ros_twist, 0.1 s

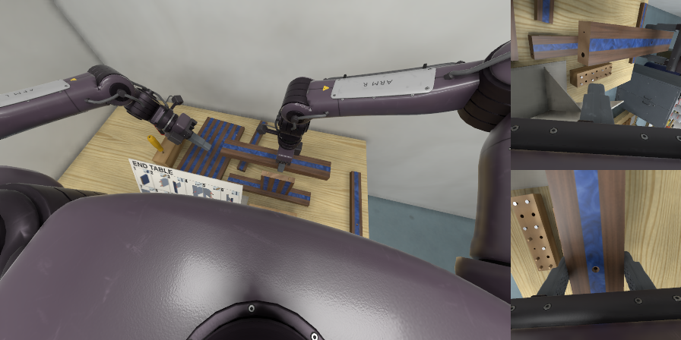R 431 -4 240, 0 0 -100, 100 -1 0, 64. L 384 258 304, -1 -71 -71, 0 -71 71, 0. Base. Camera 115 18 791, 42 11 -90, 25 -97 0

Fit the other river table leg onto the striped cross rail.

right_twist: {linear: {x: -0.087, y: -0.001, z: -0.008}, angular: {x: 0.02, y: 0.00, z: 0.04}}
right_gripper: {position: 0.054}
left_twist: {linear: {x: 0.000, y: 0.000, z: 0.000}, angular: {x: 0.00, y: 0.00, z: 0.00}}
left_gripper: {position: 0.000}
cmd_vel: {linear: {x: 0.000, y: 0.000}, angular: {z: 0.00}}
